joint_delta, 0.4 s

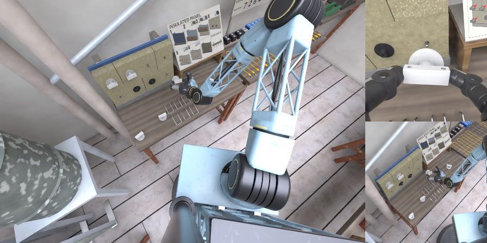R joints 8 60 32 131 -14 -59 71, 651 332 210, 68 59 -45, 56 -80 -20, 53, tips 0 -39 175, 30 99 175, 0 37 178, -30 103 173. Torso joints 637. Base. Camera -1 212 1016, 41 6 -91, 14 -99 0

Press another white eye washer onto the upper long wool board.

R412582502471463286408485t500522494i500500500m500467490r500505496 T499 B500500500
